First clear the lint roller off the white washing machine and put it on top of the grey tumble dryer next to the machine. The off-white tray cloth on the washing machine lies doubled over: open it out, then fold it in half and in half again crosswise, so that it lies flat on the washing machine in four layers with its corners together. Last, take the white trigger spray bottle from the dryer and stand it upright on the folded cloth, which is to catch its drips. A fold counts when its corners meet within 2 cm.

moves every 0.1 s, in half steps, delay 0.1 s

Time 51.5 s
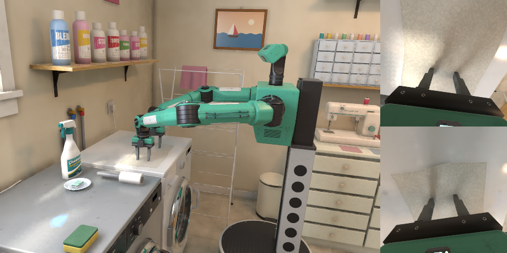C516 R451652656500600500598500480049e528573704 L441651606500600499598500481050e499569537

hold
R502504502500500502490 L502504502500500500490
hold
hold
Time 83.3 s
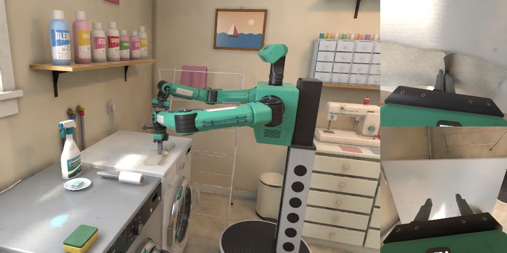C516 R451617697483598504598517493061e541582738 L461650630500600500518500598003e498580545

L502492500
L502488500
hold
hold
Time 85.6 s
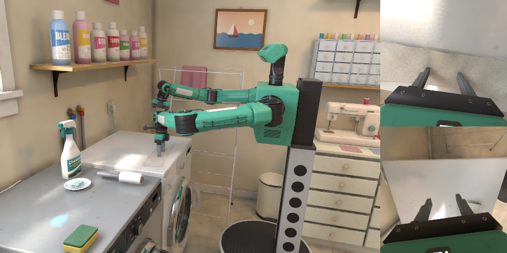C516 R451617697483598504598517493061e541582738 L463651630499600500518500598070e498580544

L506460499
L508454499e498476500
L510450497e498474500
L514450496e500476496
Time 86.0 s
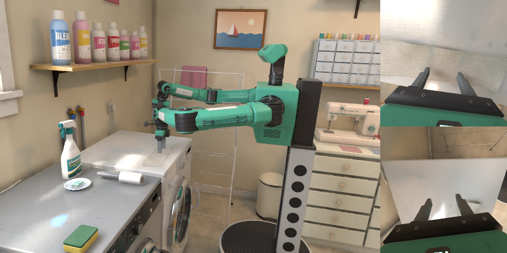C516 R451617697483598504598517493061e541582738 L464644629500600500518500598070e498576542

L512458499
L510468499
L506482499
hold
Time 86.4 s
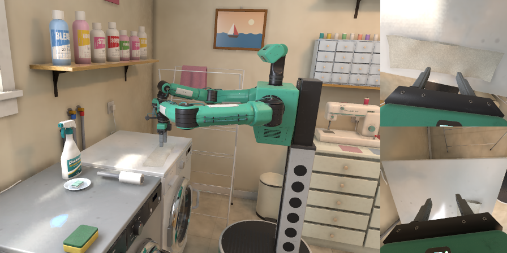C516 R451617697483598504598517493061e541582738 L466635629500600500518500598067e498572541

L502498500
hold
L504502500
L514518498
L522536500
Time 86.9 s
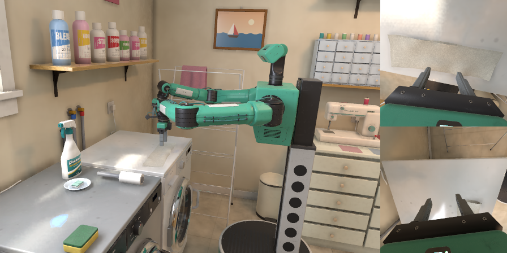C516 R451617697483598504598517493061e541582738 L466634629500600500518500598067e498572541

L526546499
L524546499
L518540498
L508532499500498502500
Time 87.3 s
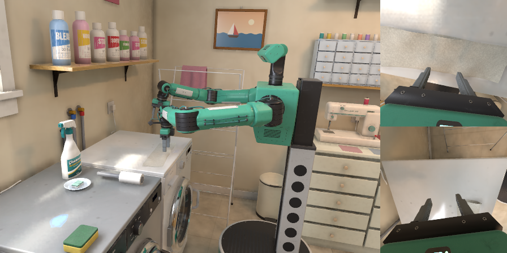C516 R451617697483598504598517493061e541582738 L471644629500600500518500598067e499577540

L504530500
L502526500500500500500e499510508
L502516500
hold
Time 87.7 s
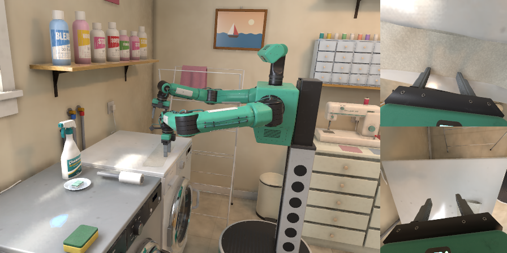C516 R451617697483598504598517493061e541582738 L472651629500600500517500598067e499580540

hold
hold
L500504500500500500490
L500504500500500500490
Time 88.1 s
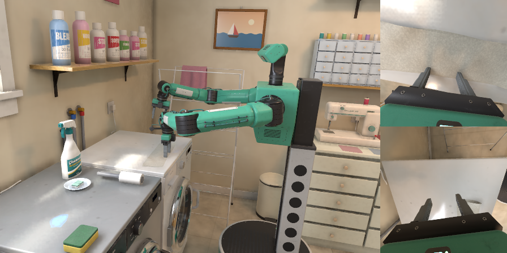C516 R451617697483598504598517493061e541582738 L472651629500600500517500598066e499579540

L498504500500500500490
L498504500500500498490
L498504500500500498490
L498504500500500500490
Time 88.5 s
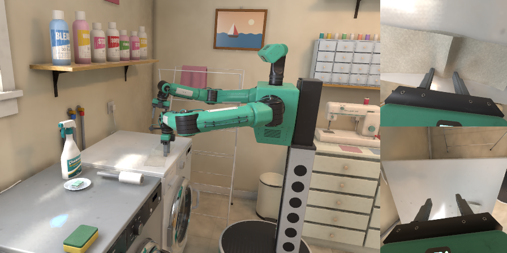C516 R451617697483598504598517493061e541582738 L471651629500600500517500598039e499580540

L498504500500500500490
L498504500500500500490
L498504500500500500490
L498504500500502500490
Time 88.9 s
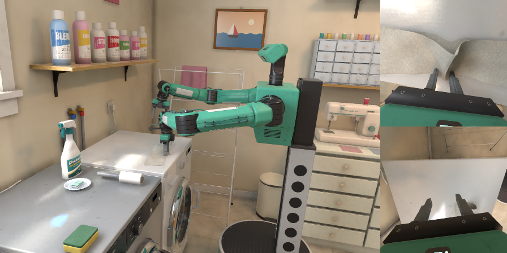C516 R451617697483598504598517493061e541582738 L470651629500600500517500599020e499580541

L498504500500502500490
L498502500500500500490
L502502500500500500494
L502500500500500500495
